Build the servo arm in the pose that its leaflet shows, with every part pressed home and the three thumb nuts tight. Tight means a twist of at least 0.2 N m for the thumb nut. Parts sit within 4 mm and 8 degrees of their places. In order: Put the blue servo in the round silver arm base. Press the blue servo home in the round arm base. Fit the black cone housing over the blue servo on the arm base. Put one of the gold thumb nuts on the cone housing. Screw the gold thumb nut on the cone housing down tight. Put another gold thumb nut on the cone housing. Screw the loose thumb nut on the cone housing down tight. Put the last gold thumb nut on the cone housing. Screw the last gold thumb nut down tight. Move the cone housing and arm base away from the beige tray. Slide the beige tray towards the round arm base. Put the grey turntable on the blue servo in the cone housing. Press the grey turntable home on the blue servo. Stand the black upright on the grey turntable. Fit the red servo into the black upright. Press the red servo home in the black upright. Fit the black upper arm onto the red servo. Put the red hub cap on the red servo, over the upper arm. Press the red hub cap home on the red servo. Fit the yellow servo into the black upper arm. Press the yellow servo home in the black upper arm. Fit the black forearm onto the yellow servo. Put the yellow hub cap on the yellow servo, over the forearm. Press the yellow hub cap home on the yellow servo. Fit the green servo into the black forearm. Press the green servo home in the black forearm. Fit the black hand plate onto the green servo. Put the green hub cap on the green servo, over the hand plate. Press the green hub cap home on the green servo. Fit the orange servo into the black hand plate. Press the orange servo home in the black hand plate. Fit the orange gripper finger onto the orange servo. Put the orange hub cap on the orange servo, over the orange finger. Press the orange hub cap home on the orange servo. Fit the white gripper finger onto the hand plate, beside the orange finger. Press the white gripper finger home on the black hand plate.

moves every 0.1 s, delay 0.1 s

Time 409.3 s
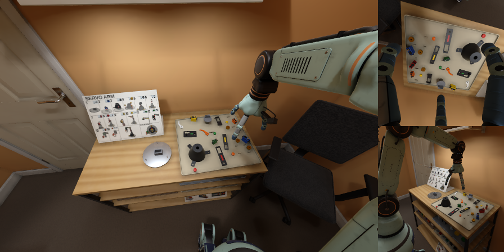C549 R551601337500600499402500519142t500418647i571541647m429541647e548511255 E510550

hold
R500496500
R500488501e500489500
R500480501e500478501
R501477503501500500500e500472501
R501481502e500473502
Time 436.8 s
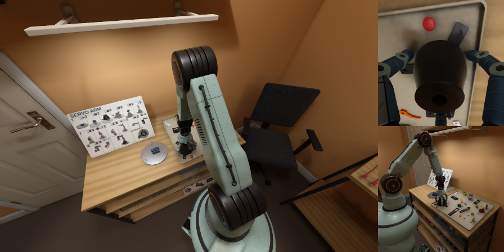C547 R488680365501600499402501519102t500439647i549528647m449530647e496536335 E452548

Ri495498500m504498500
Ri496497500m504498500
Rt500504500i499499500m501499500
Rt500509500i493496500m506496500
Rt500514500i486493499m514492499
Rt500517498i479488496m521488497
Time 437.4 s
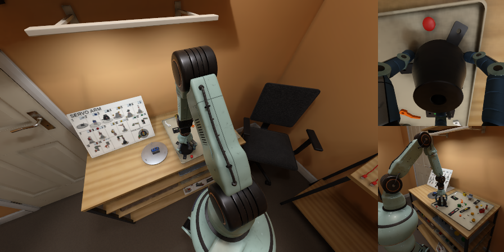C547 R488680365501600499402501519092t500443647i545525647m452526647e496536335 E452548

Rt500515499i479489496m521489497
Rm521489497
Rt500513499
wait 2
R500499500
R500496500
R500490500
R500485500
R496480499501501500500
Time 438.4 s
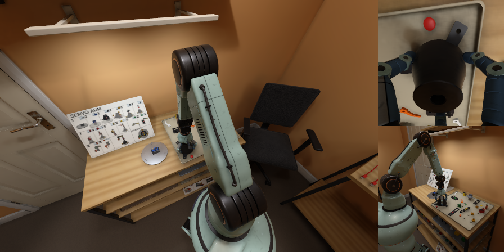C547 R488678365501600499402501519090t500445647i544524647m453526647e497535333 E452548

R491475498500503500500
R481474497500506500500
R472475496500509500500
R463476494500511500500i479490496m522490497
R458477493500513500500
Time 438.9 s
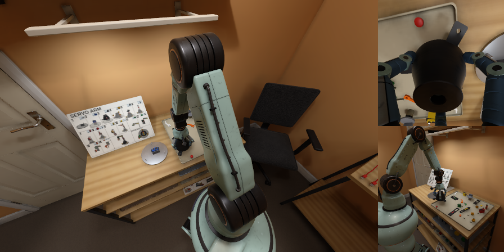C547 R480665363501600500404501528090t500445647i544524647m453526647e496527324 E452548

R456482493500513501500
R456487493500513501500
R455494493499513501500
R454499493499513501500
R457503493500512501500
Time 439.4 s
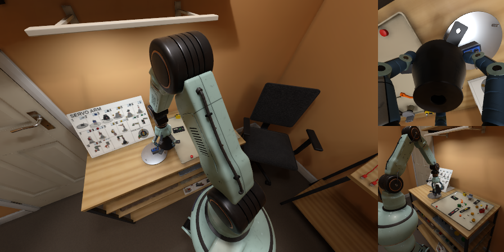C547 R456656360501600500414501550089t500445647i544524646m453526647e488526317 E452548

R460506493500511501500
R469508495500509501500
R480509497500506501500
R491509499
R497506500
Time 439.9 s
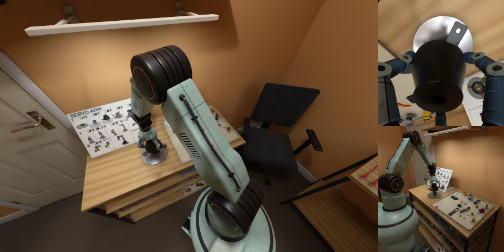C547 R437660357501600500425501566089t500445647i544524646m453526647e478532317 E452548

R500503500
hold
hold
hold
hold
R499502500500501500500
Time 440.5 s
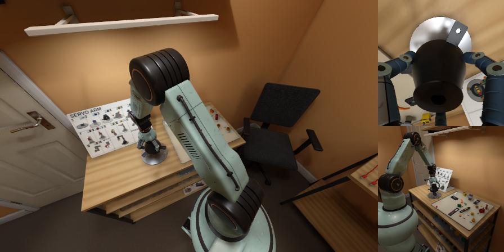C547 R436662357500600500425500566089t500445647i544524646m453526647e477533317 E452548

R499505500499502500500i478491496m522491497
R498508500499502500500
R498510500499502500500
R499512500
R500513500
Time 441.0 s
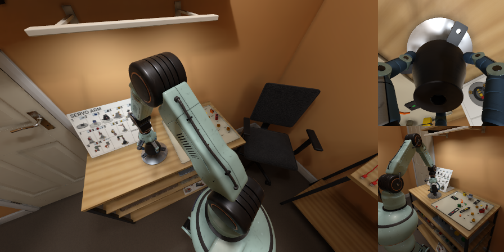C547 R436666357500600498427501568089t500445647i543525647m453526647e475535319 E452548

R500513500
R500512500
R500509500
R500506500
R500503500
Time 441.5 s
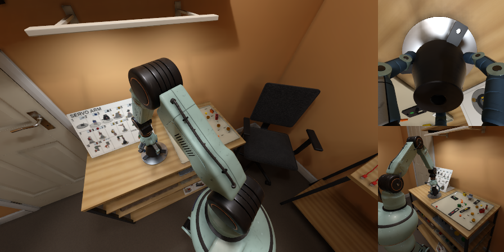C547 R436672357500600498427501568089t500445647i543525647m453526647e473539321 E452548

hold
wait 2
R501500500
R501501500500499500500
R500501500
R500501500
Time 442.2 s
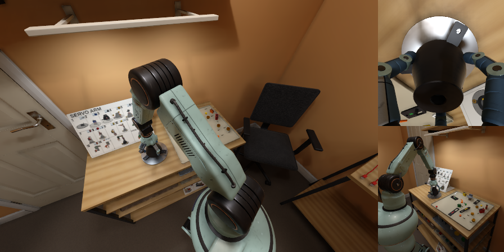C547 R436673357500600498426501568089t500445647i543525646m453526647e473540322 E452548

R500502500
R500504500
R500500500
R500499500
hold
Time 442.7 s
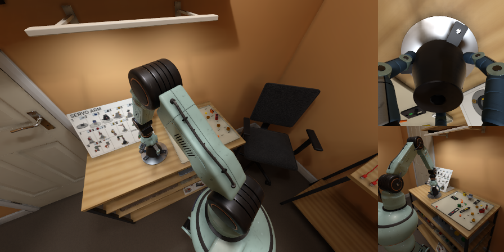C547 R436673357500600499426501568089t500445647i543525646m453526647e473540322 E452548

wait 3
Ri478491496m523492497
R500500500499500499500
R500500500498500499500
R500500500498499499500
R499501500499498500500
R499501500499500500500
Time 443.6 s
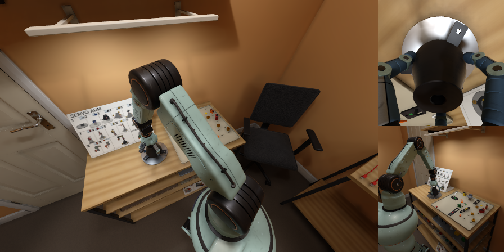C547 R436673357501600497426503567089t500445647i543525646m453527647e473540322 E452548

R499499500499503500500
R500499500500502500500
R501500499500499500500
R501500499500498500500
hold
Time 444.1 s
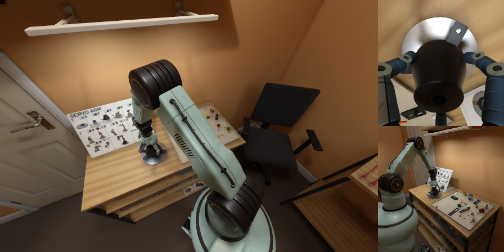C547 R436673356501600496426503568089t500446647i544525646m454527647e473541322 E452548

R501500501
R500500501500502500500
R499500501500501500500
R499500500500499500500i478492496
hold
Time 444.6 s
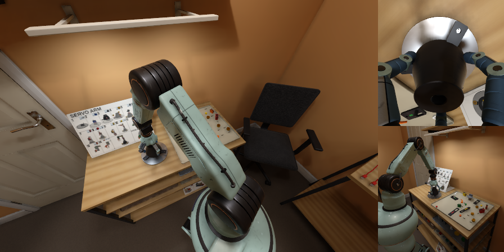C547 R436673357500600496427503568089t500446647i544525646m454527647e473541322 E452548

R500500499
R500500499i477492496m522490497
R501500499500502500500
hold
R500500500500499500500
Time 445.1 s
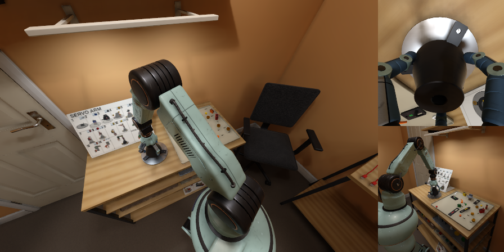C547 R436673356500600497427503568089t500446647i544525646m454528647e473541322 E452548

hold
R500500500
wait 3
R501500500501501500500
hold
R500500501501499500500
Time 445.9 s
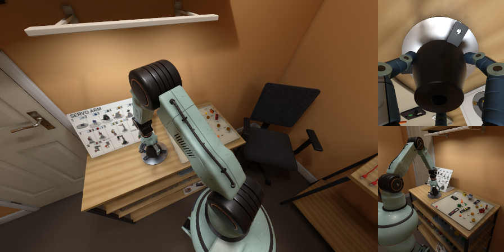C547 R436673357500600497426502568089t500446647i544526646m454528647e473541322 E452548

hold
R499500500500502500500
R499500499500504500500
R500500499500501500500
R501500500500498500500
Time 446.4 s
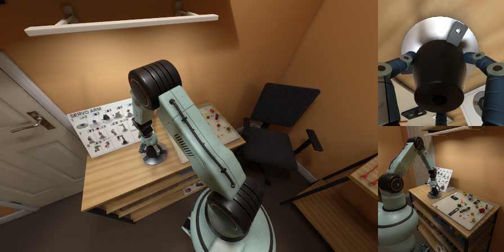C547 R436673357501600498427502569089t500446647i544525646m454528647e472541322 E452548

hold
hold
R501500501500502500500
R500500501500503500500
R499500501500500500500i477493496
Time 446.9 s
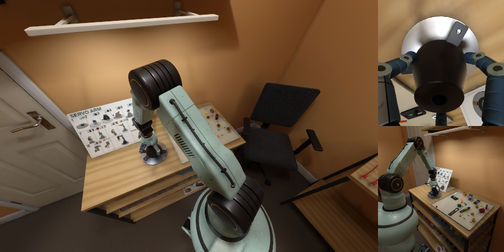C547 R436674357500600498427502568090t500446647i544525646m454528647e472541322 E452548

R499500500500498500500
R499500499i475493496
R500500499500501500500
R501500499500503500500
hold
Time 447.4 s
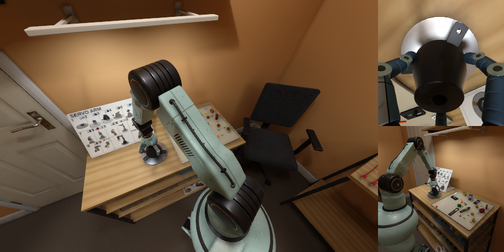C547 R436674357500600498426502567090t500446647i543526646m454527647e472541322 E452548

R500500500i477493496
R500501501500499500500
hold
R500500500i476492496
hold
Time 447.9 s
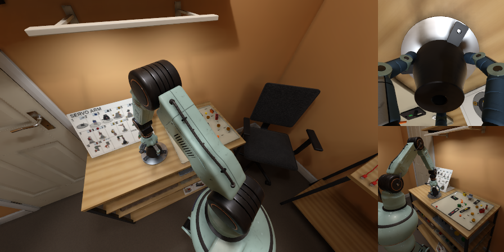C547 R436674357500600498426502568089t500446647i544526646m454528647e472541322 E452548

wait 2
R500502500500501500500
R500503500
R500504500
R500505500
R500505500
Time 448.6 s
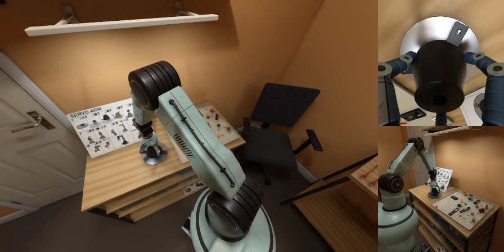C547 R436675357500600498427502568089t500446647i544526646m454528647e472542323 E452548

R500505500
R500505500
R500504500
R500503500
hold
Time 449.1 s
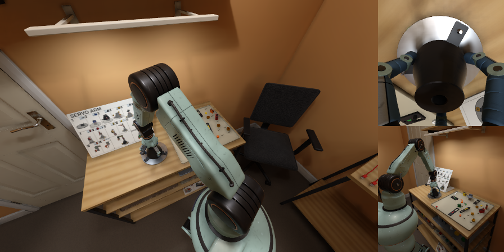C547 R436678357500600498427502568089t500446647i544526646m454528647e471543324 E452548

R500502500
hold
R500499500i476493496
hold
hold
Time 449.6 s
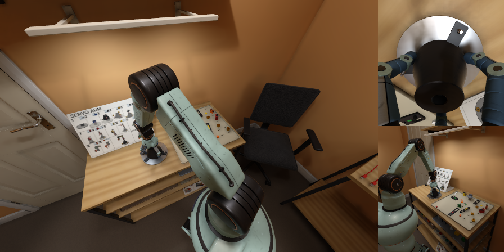C547 R436678357500600498427502568089t500446647i544526646m454528647e471544324 E452548

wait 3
R500500500t500509500i481493497m518491498
Rt500503500i492498500m507497500
Rt500499500i501500500m499500500
Rt500497500i502502500m498502500
Rt500495500i504503500m496502500
Rt500492500i509506500m493504500
Rt500495500i508504500m495502500
Ri505502500
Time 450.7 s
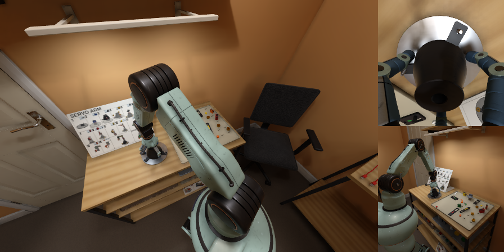C547 R436678357500600498427502568102t500440647i549529647m449531647e471544324 E452548

Ri501500500
hold
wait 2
R500498500t500505500i496498500m504498500
R500494500t500512500i490494500m510494500
R500486500i490494500m510494500
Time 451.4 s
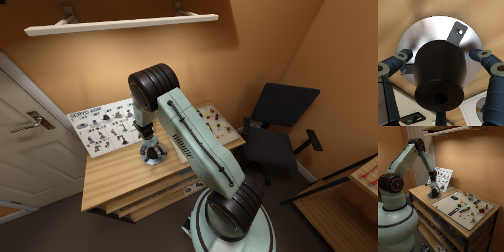C547 R436678356500600498427502568106t500439647i553531647m447531647e471543324 E452548

R501477501t500507500i490494500m510494500
R505471502500502500500t500504500i490494500m510494500
R511469503500504500500t500504500i490494500m510494500
R521474506500507500500t500507500i490494500m510494500
R531480511500511500500t500512500i497498500m510494500
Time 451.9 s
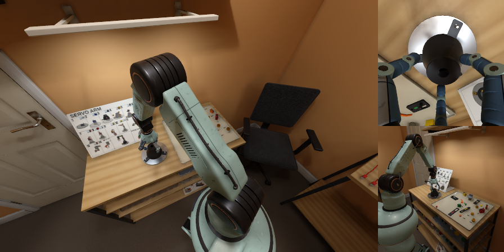C547 R438665357500600498429501570074t500452647i537522647m463522647e477535320 E452548

R541488514500515499500t500512500i499499499m510494500
R548496515500517498500t500512500i501499499m505497500
R552499516500518498500t500502500i498498500m501499500
R552499517500518498500t500509496i474487500m513492494
R552498516500518498500t500519491i457475494m527484485
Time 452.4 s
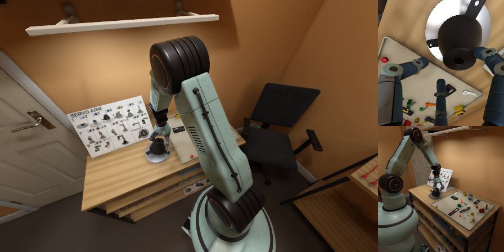C547 R459658365499600499451500587072t500467647i560535645m474515647e490528320 E452548

R552498515500518499500t500527487i446467487m533481477
R552501515499517499500t500518491i450470487m521488485
R552506514499517498500t500509497i457476487m509495497
R550506517500518498500t500504501i486489495m495501507
R547506518500518498500t500483510i512506510m473514516
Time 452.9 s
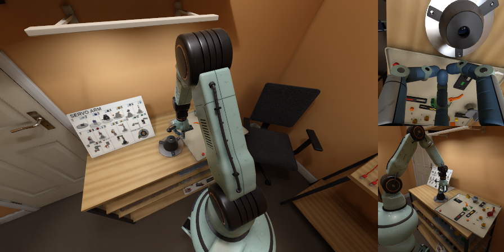C547 R485658373498600499483501598004t500489637i512508637m505499629e501526324 E452548

R545507518500517498500t500484507m471515516
R547506518501518498500
R547506517501518499500
R548506518500518499500
R546506518500517499500
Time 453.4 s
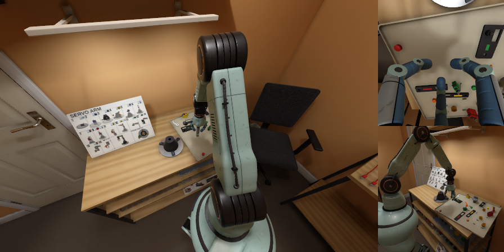C547 R511661383499600499517501599037t500474646i524514647m477513646e513529332 E452548

R547507518501518499500t500499500
R548507518501518499500
R547506518501518499500
R547506518501518500500
R547506518500518500500
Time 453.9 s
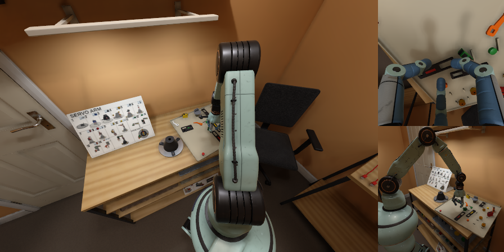C547 R536665393500600499549501587039t500472646i524514647m476514647e526534339 E452548

R546506517500517499500
R547506518501518499500
R543505516501516499500
R537504514501514499500
R526503510501510499500
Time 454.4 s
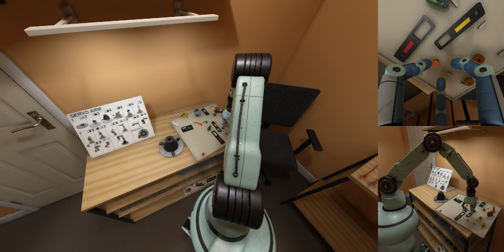C547 R562668402500600499575501567039t500472646i524514647m476514647e540543345 E452548

R516503505500506500500
R507501503500503500500
R502500501
hold
hold
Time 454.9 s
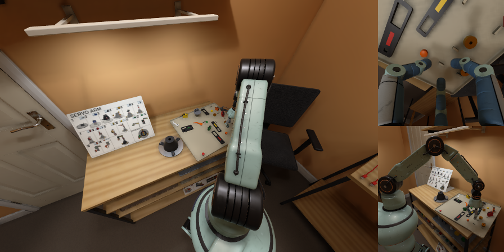C547 R570669405500600500582500558039t500472646i524514647m476514647e545547347 E452548

R500500501500498500500
R500500503500496500500
R499500506500493500500
R498500508500489500500
R498500510500486499500
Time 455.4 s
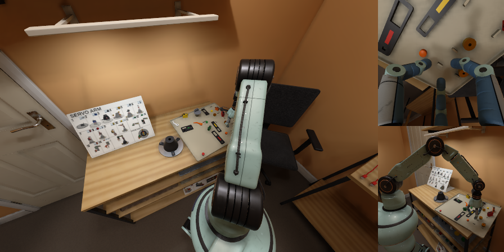C547 R570669407500600500578500563039t500472646i524514647m476514647e545548347 E452548

R498500511500485499500
R498500512500484500500
R498500512500483500500
R499500512500483500500
R499500512500484500500
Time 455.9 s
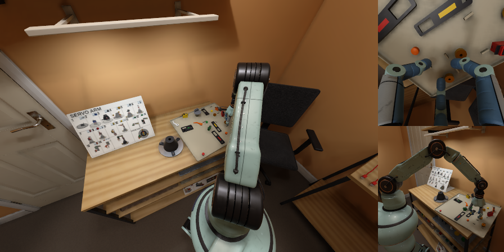C547 R569669413501600500557500582039t500472646i524514647m476514647e544551350 E452548

R498500512501484500500
R498500512501483500500
R498500511500484500500
R499500512500485500500
R499500511500486500500
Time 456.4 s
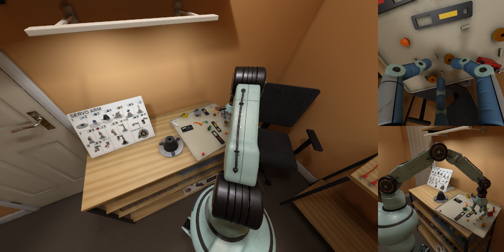C547 R568669419500600500528500596039t500472646i524514647m476514647e544556352 E452548

R498500509500488500500
R499500506500491500500
R500500504500494500500
hold
hold
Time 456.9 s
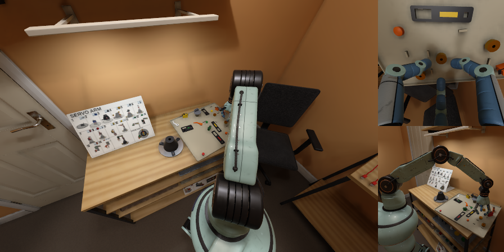C547 R567669423500600500508500600039t500472646i524514647m476514647e544559354 E452548

hold
R499504500
R500509500
R500515500
R500519500
R500520501
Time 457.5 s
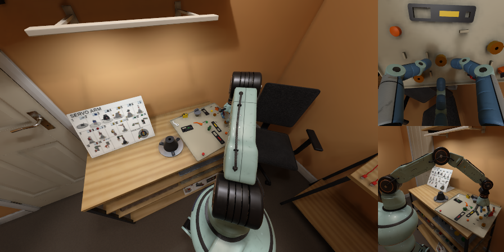C547 R567672424500600500508500600039t500472646i524514647m476514647e545561355 E452548

R500518501
R500513500
R500507499
R500503500
hold
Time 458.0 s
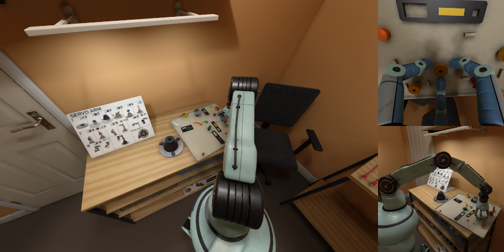C547 R567680424500600500508500600039t500472646i524514647m476514647e545567357 E452548

hold
hold
Rt500504500i495497500m504497500
hold
Rt500504501i495497500m505497500
Rt500504501i495497500m505497500
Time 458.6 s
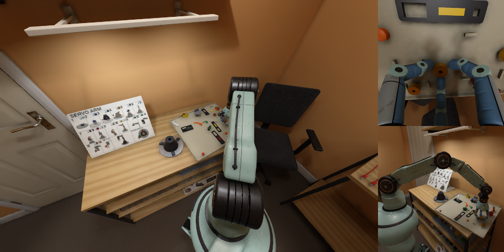C547 R567681424500600500508500600031t500476646i520512647m479512647e545567357 E452548

Rt500505500i495497500m505497500
Rt500506500i495497500m505497500
Rt500501500i495497500m501500500
Rt500504498i496497497m505497497
Rt500507496i492495495m509495495
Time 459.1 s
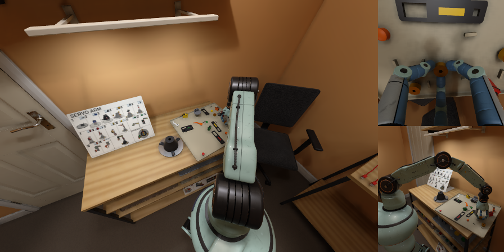C547 R567681424500600500508500600023t500479648i516509648m483510648e545567357 E452548

Rt500506497i494497496m507496496
hold
hold
R500498500
R500495500
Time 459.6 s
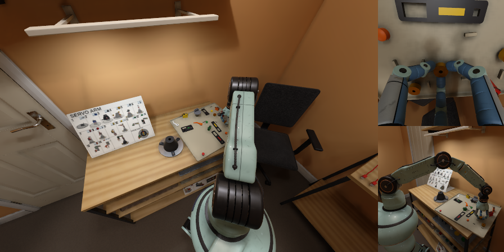C547 R567681424500600500508500600022t500480647i516509646m484509646e545567357 E452548

R500490500
R499485499
R495481498500501500500
R489478496499502500500
R479480493499503500500
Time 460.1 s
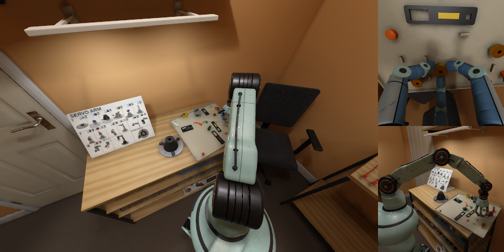C547 R566673423500600501509499600022t500480646i516509646m484509646e544562355 E452548

R469483490500503500500
R459486487500504500500
R455489485500505500500
R453490484500506500500
R453491484499506500500i493496497m507496497
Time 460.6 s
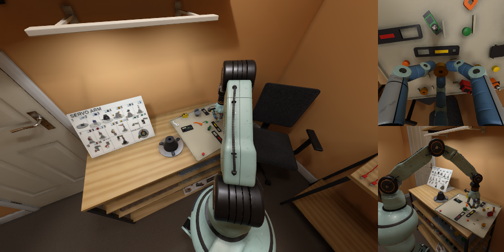C547 R546665417501600501517499599022t500480646i516509646m484509646e533549350 E452548

R453491484499506501500i494496497m506496497
R454492484500505501500i493496497m507496497
R453494483500505500500t500506498m508495497
R452497483499506500500t500505498i494497497m506496497
R452499482499506501500
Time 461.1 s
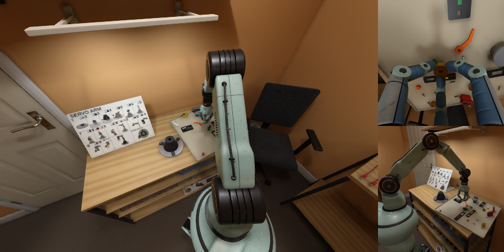C547 R520661408501600500527499596021t500480647i516509646m484509647e519540344 E452548

R452501482500506501500
R453502482500506501500m507496497
R451503482499506501500
R452503482500505500500
R452503482500505500500
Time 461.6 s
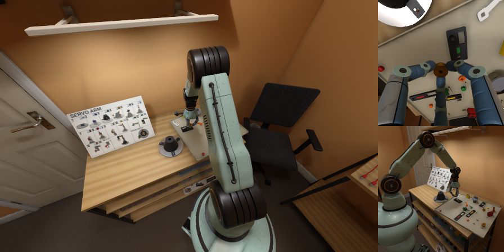C547 R493662398501600500538500592022t500480647i516509646m483509646e506537339 E452548

R452503481500506501500
R453503482500506501500
R453503482500505501500
R452503482499505501500
R452503482499506501500
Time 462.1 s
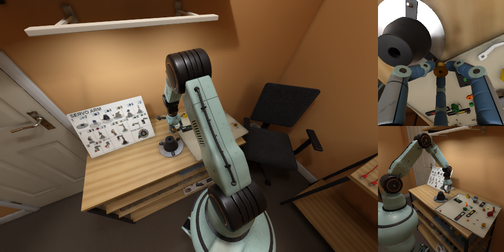C547 R467664388501600500548500588022t500480647i516509646m483509646e493538334 E452548

R453503482500506501500
R453503482500506500500
R454503482500505500500
R457505483500505501500
R460506484500505501500
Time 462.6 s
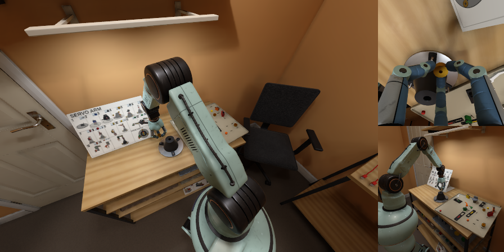C547 R441666378501600500557499582022t500480647i516509646m484509646e480542330 E452548

R469508489500504501500
R481509493
R490508496
R497506499
R500504500
